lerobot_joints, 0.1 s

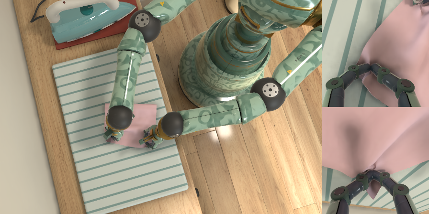R joints 92 28 -84 49 71 -72 -50, 608 -224 33, 33 -10 -94, 29 96 0, 0, tips 0 -6 96, 0 -1 97. L joints 96 -10 -101 41 89 -52 107, 568 -129 32, 40 -31 -86, -59 -81 2, 0, tips 0 0 95, 0 -10 95. Torso joints 267. Camera 584 -70 970, -14 -7 -99, -49 87 0
{"right_j1.pos": 91.6, "right_j2.pos": 27.7, "right_j3.pos": -84.0, "right_j4.pos": 48.8, "right_j5.pos": 71.0, "right_j6.pos": -72.5, "right_j7.pos": -50.1, "right_grip.pos": 0, "right_thumb_x.pos": 0.0, "right_thumb_y.pos": -5.6, "right_thumb_z.pos": 96.4, "right_index_x.pos": 0.0, "right_index_y.pos": -1.3, "right_index_z.pos": 96.9, "left_j1.pos": 95.8, "left_j2.pos": -9.5, "left_j3.pos": -100.8, "left_j4.pos": 40.8, "left_j5.pos": 88.7, "left_j6.pos": -52.1, "left_j7.pos": 107.4, "left_grip.pos": 0, "left_thumb_x.pos": 0.0, "left_thumb_y.pos": -0.2, "left_thumb_z.pos": 95.4, "left_index_x.pos": 0.0, "left_index_y.pos": -9.9, "left_index_z.pos": 95.2, "t1.pos": 267.1}

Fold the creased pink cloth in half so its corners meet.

{"right_j1.pos": 91.3, "right_j2.pos": 27.7, "right_j3.pos": -84.1, "right_j4.pos": 48.6, "right_j5.pos": 71.1, "right_j6.pos": -72.2, "right_j7.pos": -50.3, "right_grip.pos": 0, "right_thumb_x.pos": 0.0, "right_thumb_y.pos": 9.8, "right_thumb_z.pos": 87.8, "right_index_x.pos": 0.0, "right_index_y.pos": -22.5, "right_index_z.pos": 81.0, "left_j1.pos": 95.5, "left_j2.pos": -9.6, "left_j3.pos": -100.9, "left_j4.pos": 40.2, "left_j5.pos": 88.7, "left_j6.pos": -52.1, "left_j7.pos": 107.0, "left_grip.pos": 0, "left_thumb_x.pos": 0.0, "left_thumb_y.pos": -11.6, "left_thumb_z.pos": 88.4, "left_index_x.pos": 0.0, "left_index_y.pos": 6.7, "left_index_z.pos": 87.0, "t1.pos": 266.6}
